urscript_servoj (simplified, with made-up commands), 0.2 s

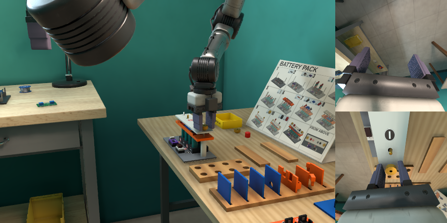R joints 21 46 -91 117 21 -72 -45, 183 -185 114, 1 0 -100, -77 -64 -1, 33. L joints 38 35 -43 117 56 -115 57, 442 193 394, 0 0 -100, 0 100 0, 94. Torso joints 583. Base. Camera 56 836 439, 22 -94 -26, -97 -23 -1
right: servoj([0.3623, 0.8033, -1.5911, 2.0403, 0.3616, -1.2492, -0.7928])
right: rq_move(165)
left: servoj([0.6701, 0.6133, -0.7530, 2.0474, 0.9819, -2.0077, 0.9965])
left: rq_move(0)
set_torso([0.583])
set_base([0.000, 0.000, 0.0000])

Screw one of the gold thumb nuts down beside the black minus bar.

right: servoj([0.4699, 0.7953, -1.7220, 2.0385, 0.3874, -1.2229, -1.1601])
right: rq_move(203)
